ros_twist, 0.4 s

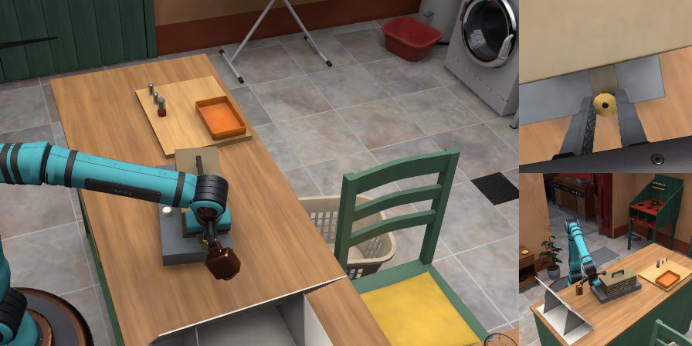R 578 -322 86, 12 23 -97, 90 -45 0, 23. Base. Camera -6 -1229 1312, 47 57 -67, 80 -60 5

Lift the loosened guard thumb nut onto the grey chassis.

twist: {linear: {x: -0.100, y: 0.060, z: 0.001}, angular: {x: 0.00, y: 0.00, z: 0.00}}
gripper: {position: 0.018}
cmd_vel: {linear: {x: 0.000, y: 0.000}, angular: {z: 0.000}}
